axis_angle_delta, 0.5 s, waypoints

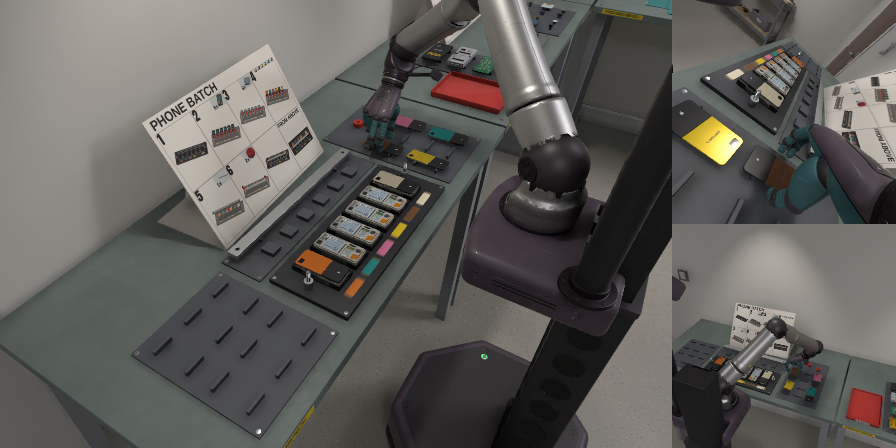R 489 -211 21, 0 0 -100, -1 100 0, 52, tips 15 14 124, 24 80 125, 6 81 125, -10 40 66, -22 39 59. Camera 5 819 737, 39 -64 -67, -85 -52 0

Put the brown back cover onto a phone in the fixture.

position: 0.2 -0.1 -1.2; gripper: 5.2; thumb: 0.0 0.0 0.0; index: 0.0 0.0 0.0; middle: 0.0 0.0 0.0; ring: 0.0 0.0 -0.1; little: 0.0 0.0 0.0
